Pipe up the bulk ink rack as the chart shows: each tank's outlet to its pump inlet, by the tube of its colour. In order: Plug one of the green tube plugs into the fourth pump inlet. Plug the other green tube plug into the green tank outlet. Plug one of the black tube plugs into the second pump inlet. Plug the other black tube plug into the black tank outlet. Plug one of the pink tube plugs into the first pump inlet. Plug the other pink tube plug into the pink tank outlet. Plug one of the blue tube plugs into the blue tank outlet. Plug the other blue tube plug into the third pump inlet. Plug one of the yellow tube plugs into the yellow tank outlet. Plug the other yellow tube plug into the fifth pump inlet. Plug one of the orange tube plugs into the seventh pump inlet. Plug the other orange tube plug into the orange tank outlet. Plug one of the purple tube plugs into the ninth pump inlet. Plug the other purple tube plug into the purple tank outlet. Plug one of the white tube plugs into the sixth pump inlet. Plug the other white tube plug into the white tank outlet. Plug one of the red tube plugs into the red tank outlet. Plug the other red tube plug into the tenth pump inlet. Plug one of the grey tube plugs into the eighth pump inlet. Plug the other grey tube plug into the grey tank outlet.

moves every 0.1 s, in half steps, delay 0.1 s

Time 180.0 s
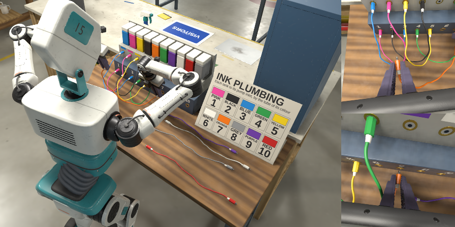C543 R492754556523593529579500439013e527678483 L423719566518593533588500452013e337668549

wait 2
R503502501
R506502503
R507500505
R506498506
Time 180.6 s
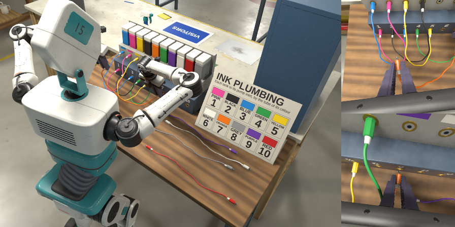C543 R493754557523593529580500439013e527678482 L423719566517593533588500452013e337668549

R504498507
R504500507
R507500508502498499500
R508500510
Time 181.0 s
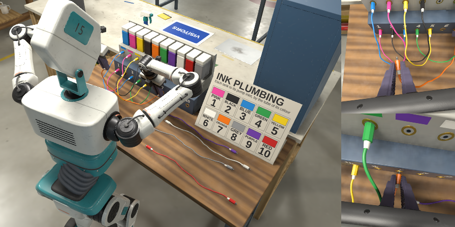C543 R494754558523593529580500439013e527678483 L423719566518593533588500452013e337668549

R510500510
R511500512
R512500514
R513500516
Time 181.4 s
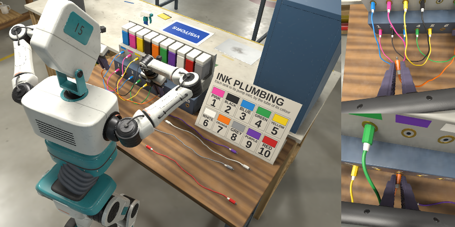C543 R494754559522593529580500440013e527678483 L423719566518593533588500452013e337668549

R512500514
hold
R510500510504502498500
hold
R509500509
R505500504
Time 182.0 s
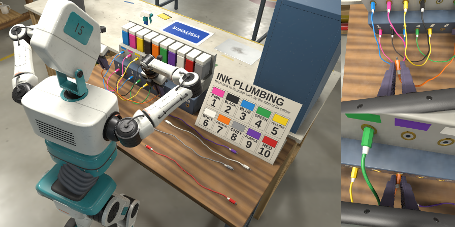C543 R495754559522593529580500440013e527679483 L423719566518593533588500452013e337668549

R502500499504500498515
R501500497502500499513
hold
hold
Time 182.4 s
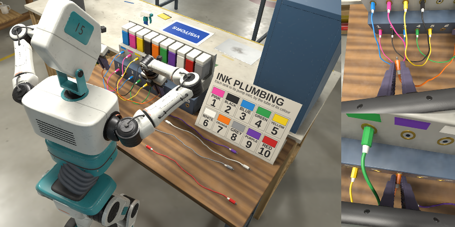C543 R495754559523593530580500440023e527678482 L423719567517593533588500452013e337668549

hold
hold
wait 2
R499490498
R497480495
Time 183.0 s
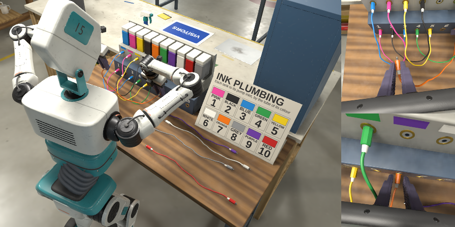C543 R495754559523593530580500440026e527678482 L423719566517593533588500452013e337668549

R491462489
R488444482
R485428476500502500500 L502500499
R485420474 L506500499
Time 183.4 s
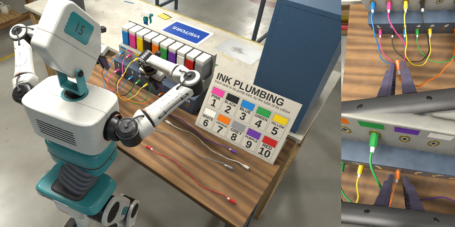C543 R493743556523593530580500440026e528674480 L423719566517593533588500452013e337668549

R492418468498504501500e496456480 L512500500500502500500
R501422465498508501500 L519500501
R515426462500514500500 L530500501500504500500
R533432457499518498500 L544500501500506500500
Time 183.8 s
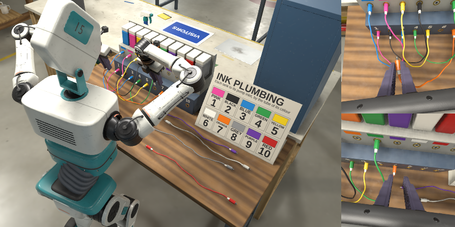C543 R492725549524593529577500436026e527666475 L427719566518593532587500451013e340667550

R548442455500522500500 L560502506502506499500
R560454455498528501500 L572506510502508499500
R568468458498530501500 L580510513500508500500
R567480461499530498500e516496459 L583512514502508499500e572498502
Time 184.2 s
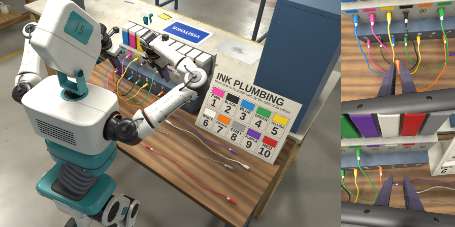C543 R503713539529593524563501422026e531662466 L441720568519593531585500447013e351666552

R562488463499528498500 L584514515502508499500
R555492467499526498500 L586516519501508497500
R547498474500522500500 L583520527501506497500
R540502478500520500500 L580520533501504497500
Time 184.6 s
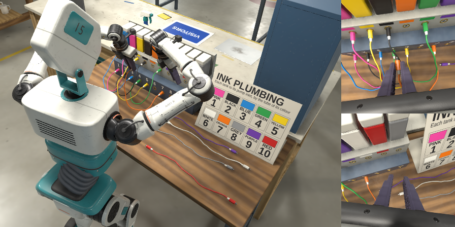C543 R516711531533593518546500411026e534662458 L459724572521593530581500442013e368668552

R530502484499516498500 L569518533502504499500
R519502489499510498500 L555518534
R511500494500506500500 L541514532
R505500497 L529510527501502497500
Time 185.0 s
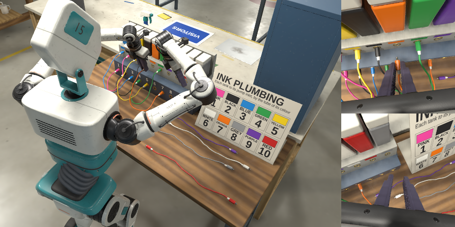C543 R522711528535593514537500407026e536663455 L473728579521593530580501440013e383672550

L520506519
L511504512
L506502506
hold
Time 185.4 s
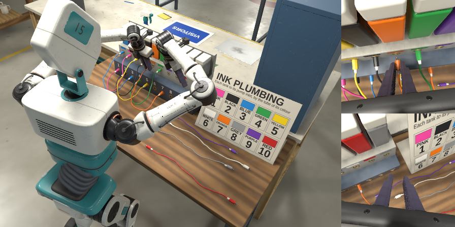C543 R523711528535593514536500407026e536664455 L477729583523593530580500440013e388674549

hold
hold
L502500504
L505500509
L507500508
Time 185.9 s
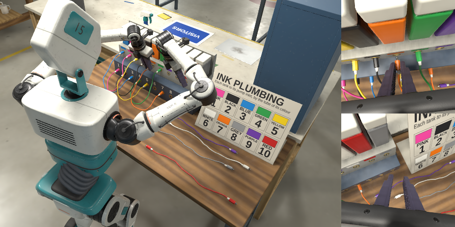C543 R523711528535593514536500407026e536664455 L478729584523593530580500439013e389674549

L507498508
L506498506
L507500508
R501502502 L508500510
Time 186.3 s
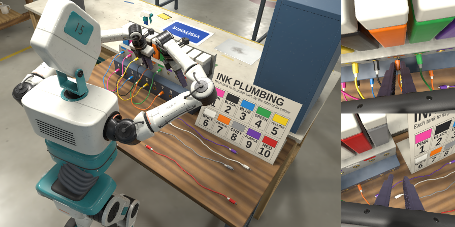C543 R523711528535593514536500407026e536664455 L479729585522593529580500440013e391675549

L509500511
L509500513
L510500515
L511500517
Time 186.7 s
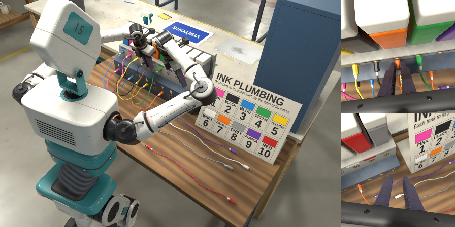C543 R523711528535593514536500407026e536664455 L479729586522593528580500440013e392675548

L510500515
L509500513
hold
hold
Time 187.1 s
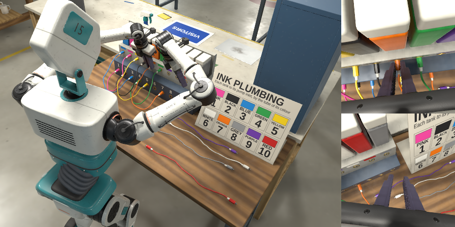C543 R522711528535593514536500407026e536664455 L480729586521594528580500440013e394676547

L506500506
L503500501505500497514
L502500499504500498513
R502500499
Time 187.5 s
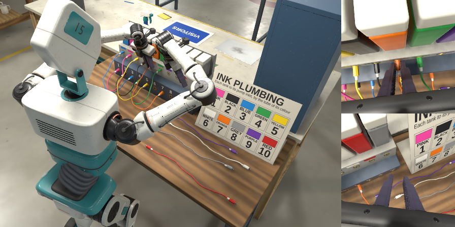C543 R523711528535593514536500407026e536664455 L480729586521593530580501440013e393675548

hold
L500500500
hold
hold
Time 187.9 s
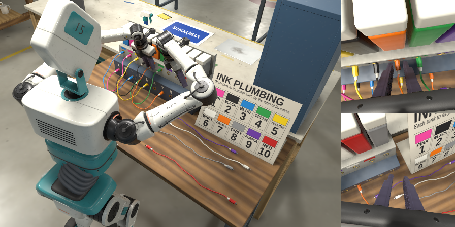C543 R523711528535593514536500407026e537664455 L480729586522593530580500440026e393675548

hold
L496492497
L492480493500498500500
L482464487500494500500
L468454483500490500500
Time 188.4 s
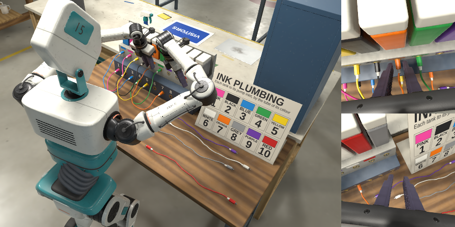C543 R523711528535593514536500407026e536664455 L479727586522593530580500440026e392674548

L452452479500480500500
L443454475500472500500
L440462474498470501500
L439472477498468501500
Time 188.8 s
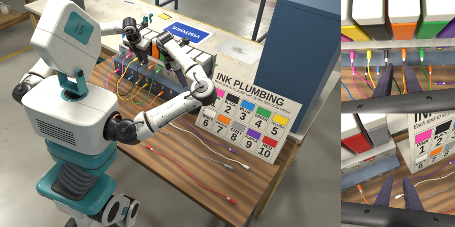C543 R523711528535593514536500407026e536664455 L469717581518592534588500452026e384667548

L442480482498466501500
L442484486498466501500
L445488487498466501500e472476495
L447490486500468500500
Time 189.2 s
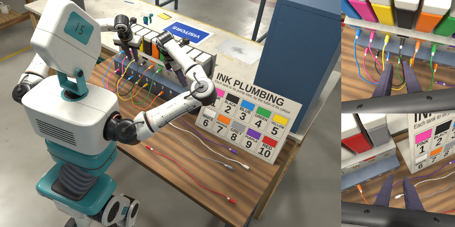C543 R523711528535593514536500407026e536664455 L456711577509593536597500476026e376662548

L447492486500468500500
L447494486498468501500
L450496489499468503500
L453496489499466503500
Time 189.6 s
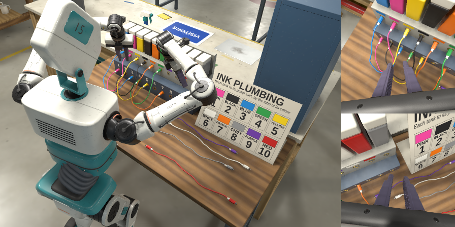C543 R523711528535593514536500407026e537663455 L444710573501593538600499501026e370657547

L453500489498466501500
L453502489500468500500
L456502490500468500500
L457502487498468501500e484482488
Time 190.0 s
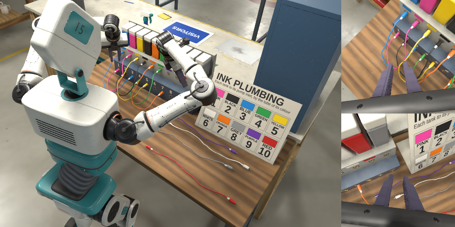C543 R523711528535593514536500407026e537663455 L434709571491593537597499526026e365656547

L457504489498468501500e483474482
L459504488500468500500
L465506490500472500500
L471506493498476501500e491488491
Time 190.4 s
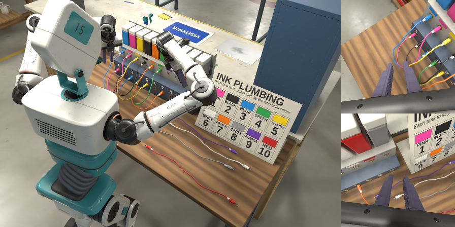C543 R523711528535593514536500407026e536664455 L424710568482593533587499549026e361652544

L477504496498480501500e494482485
L485504497500484500500
L490502499500490500500
L493502499500494500500
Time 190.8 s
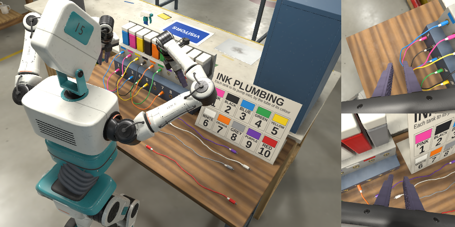C543 R523711528535593514536500407026e536664455 L419711567477593529578500562026e360650542

hold
hold
hold
B500500497
B500500488
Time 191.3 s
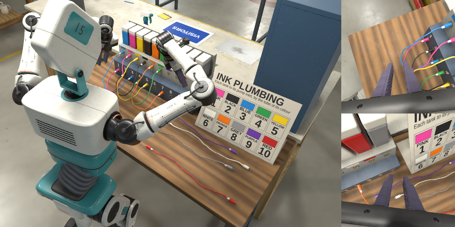C543 R523711528535593514536500407026e536664455 L418712567476593529576500564026e359650542

B500500475
B500500462
R501500497 B500500450
R501500497 L503500501 B500500441
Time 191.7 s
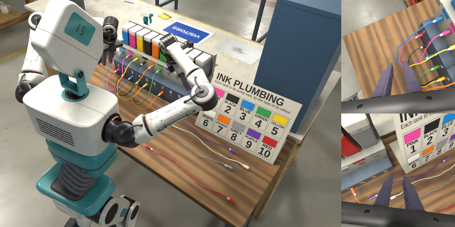C543 R528711520536593511529500404026e537664446 L427712566478593530581500559026e366650546

B500500434
R502500499500502500500 L502500499 B500500430
B500500427
B500500427
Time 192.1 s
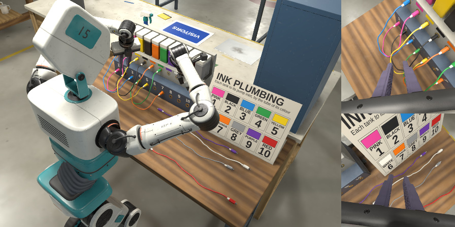C543 R541711494538593504509500400026e534664420 L451712560485593534591500542026e387650552

B500500430
B500500435
B500500441
B500500450
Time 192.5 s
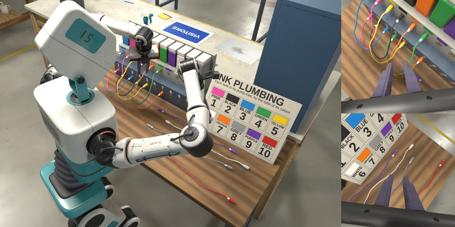C543 R548711464537593496487500401026e525664394 L474712549492593536598500521026e411650554

B500500462
L499500502 B500500474
R499500502 B500500487
R500500504 L496500503
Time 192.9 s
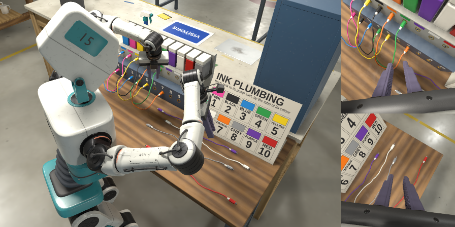C543 R549711447537593491475501403026e518664380 L487712540497593537600500509026e424650553

hold
R499500502500498500500 L500500500
hold
R501500498500500500500
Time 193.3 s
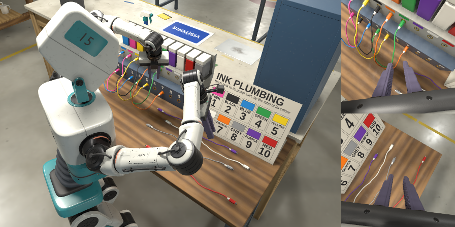C543 R549711447537593491475500403026e518664380 L487712540497593537600500508026e424650554

hold
hold
R505502503500502500500 L501500498500496500500
R511504505500504500500 L504500497500492500500
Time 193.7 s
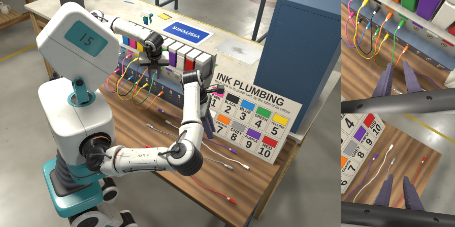C543 R549711447537593491475500403026e518664379 L487712540497593537600500508026e425650554

R519508511500506500500 L506502496500484500500
R529512518500510500500 L509504495500478500500
R538514523500514500500 L510506494500474500500e521492475
R542518524500516500500 L512508494500468500500e521486466
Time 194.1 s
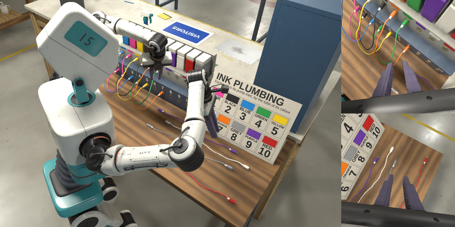C543 R554713450536593488468500405026e519664383 L488712538492593536598500522026e428650551

R543520525500516500500 L512512493500466500500
R545524526501514498500 L512518493500468500500
R546528529501514498500 L513524495500468500500
R545532530501516498500 L512528497500468500500
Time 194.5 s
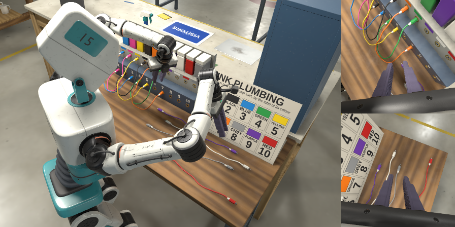C543 R564718456534593484457500410026e521665393 L491715537483593533589500546026e433649545

R544540532501516498500 L513538495500468500500
R544548532500514500500 L513550495500468500500
R544558532500514500500 L511562496500470500500e525524494
R541568531501512498503 L508572502501472498503
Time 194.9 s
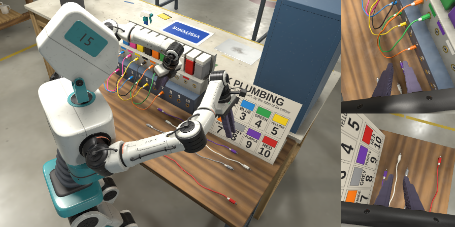C543 R574728463531593480446499416026e524670406 L494725536475593528575501567026e440655543

R536574526501510498500 L507580503501476498500
R531574524501508498500 L507584503500482500500
R523566517501506498500 L504576502500490500500
R512556512501502498495 L502562501499494497503
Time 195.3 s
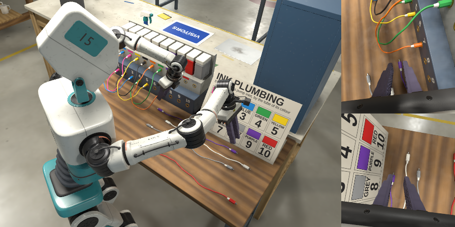C543 R582744468529593477440499420029e525679417 L495743537470592523562500578028e446662544

R506544510501500498500 L499550502499496497495
R504536506 L498540504
R503524504500500500505 L499528502500500500500
R501514503 L500516500500500500505
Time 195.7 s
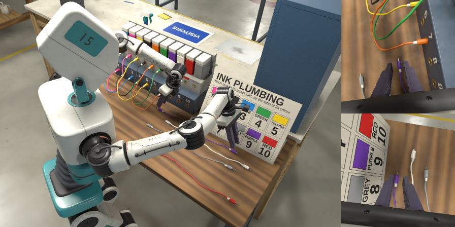C543 R583754470530593477439500421024e526684420 L495753537470593522560500580024e448668545

R499506502
hold
L500500500
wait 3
R500504500 L500506500
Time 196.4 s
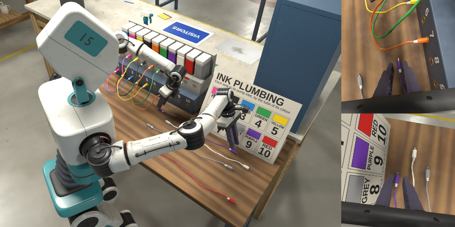C543 R583755470530593477439500421024e526685421 L495755537470593522560500580024e448669546

R499512502 L500512500
R499526502 L499524502
R501534503 L499532502
R501534503 L499532502
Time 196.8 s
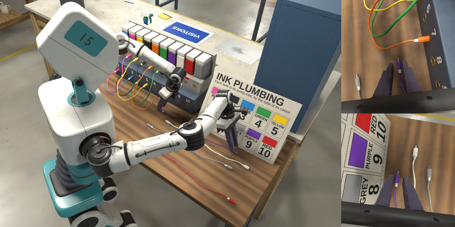C543 R583759470529593477439500421024e526687421 L495759537470593522560500580024e448671546

R500528500 L501528503
R500520500 L502522501
R502512501 L502514501
Le503498495
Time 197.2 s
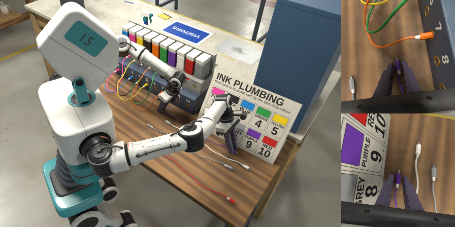C543 R583764471530593477439500421024e526690422 L495764538470593522560500580024e450674546

L500502500
hold
R500500500
R500500500500500500476 L500500500500500500476
hold
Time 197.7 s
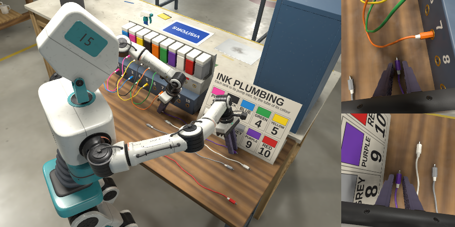C543 R583765471530593477439500421024e526690422 L495765538470593522560500580024e450674545

hold
hold
hold
hold
